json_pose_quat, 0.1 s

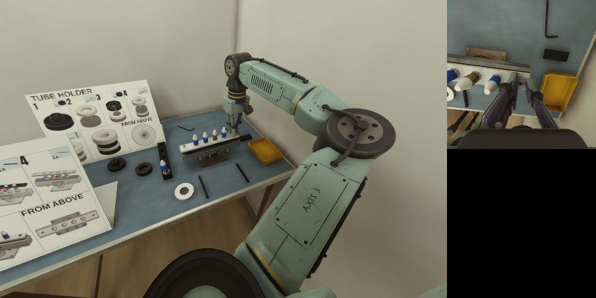R 721 -212 121, 0 0 -100, 26 -97 0, 15. Base. Head -16 43. Camera 236 -23 494, 70 -20 -68, -28 -96 0
{"arm": {"position": [0.721, -0.212, 0.121], "rotation": [0.000, -0.991, -0.131, 0.000], "gripper": 0.015}, "base": [0.000, 0.000, 0.000], "head": [-0.281, 0.749]}

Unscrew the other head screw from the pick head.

{"arm": {"position": [0.720, -0.212, 0.121], "rotation": [0.000, -0.991, 0.130, 0.000]}}
